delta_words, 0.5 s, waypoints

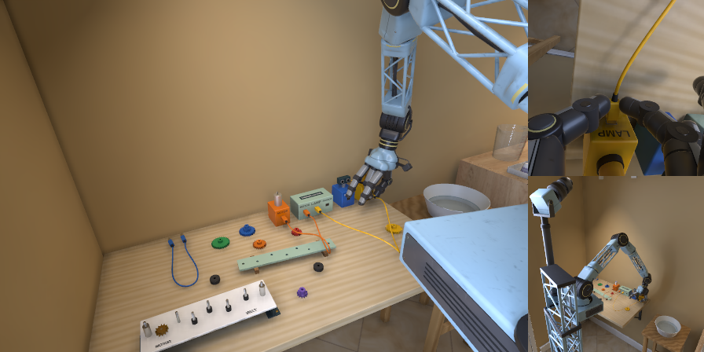R 362 564 967, -20 98 -6, -84 -21 -51, 9, tips 0 -18 175, 30 95 176, 0 14 176, -30 95 176. Camera 610, -3 43 90, 100 7 0

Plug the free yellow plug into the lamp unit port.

R left 6 down 1 away 12 tipaway 6 tipleft 3 close 9t500523490i500500500m500466482r500500500
